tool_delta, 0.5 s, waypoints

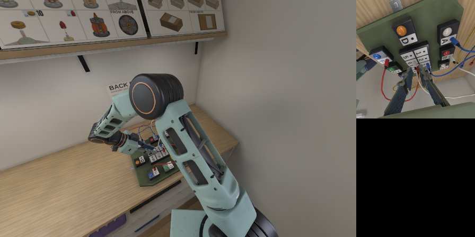R -149 578 377, 57 79 24, -42 3 91, 21. Head 2 42. Camera 683, 0 67 74, 100 0 0

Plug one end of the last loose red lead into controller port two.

R496535340499522514500 E500499
